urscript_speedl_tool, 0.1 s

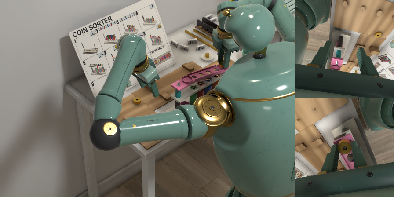R 278 1089 1506, 1 100 0, 43 -1 -90, 27. L 0 1030 1275, 26 94 22, -65 0 76, 55. Base. Camera 1241, 0 64 76, 100 0 0

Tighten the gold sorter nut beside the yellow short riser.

speedl(in_tool([0.000, 0.000, 0.000, 0.00, -0.01, 0.71]), a=5) # right
rq_move(197) # right
speedl(in_tool([0.000, 0.000, 0.000, 0.00, 0.00, 0.00]), a=5) # left
rq_move(128) # left
set_base([0.000, 0.000, 0.00])
